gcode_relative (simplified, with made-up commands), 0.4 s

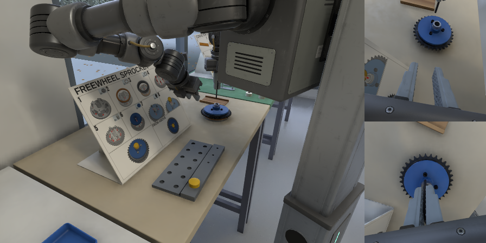R 434 -153 1013, 0 1 -100, -54 -84 0, 5. L 374 38 1030, 24 -66 -71, -94 -34 0, 24. Base. Camera -264 600 1358, 70 -56 -45, -63 -78 0

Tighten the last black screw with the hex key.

T1 G91 G1 X0.4 Y0.3 Z-9.1 A0.0 B0.0 C0.0 S0.3
